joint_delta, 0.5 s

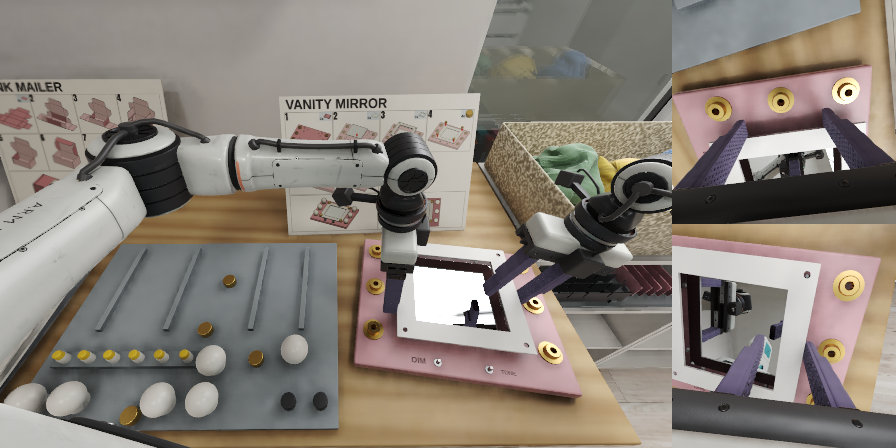R joints 82 51 -91 95 -84 76 36, 481 -217 55, -3 23 -97, 10 -97 -23, 52. L joints 81 12 -90 85 82 -84 -11, 460 -12 49, 1 -6 -100, 99 10 0, 100. Torso joints 305. Base. Camera 148 19 514, 67 16 -73, 23 -97 0

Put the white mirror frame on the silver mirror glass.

R491496502500509486496498 L503497493501502520509500 T501 B500500500
